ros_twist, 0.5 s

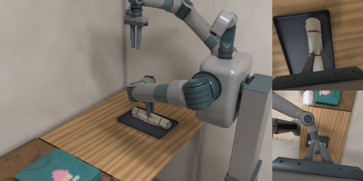R 556 -27 583, 1 0 -100, 100 -4 1, 26. L 573 -232 52, -1 -10 -99, -8 -99 10, 29. Base. Camera -277 1184 985, 51 -75 -42, -82 -57 0

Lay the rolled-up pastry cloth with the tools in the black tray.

right_twist: {linear: {x: 0.000, y: 0.001, z: 0.000}, angular: {x: 0.00, y: 0.00, z: 0.00}}
right_gripper: {position: 0.026}
left_twist: {linear: {x: 0.001, y: 0.025, z: -0.019}, angular: {x: -0.46, y: 0.03, z: 0.00}}
left_gripper: {position: 0.026}
cmd_vel: {linear: {x: 0.000, y: 0.000}, angular: {z: 0.000}}
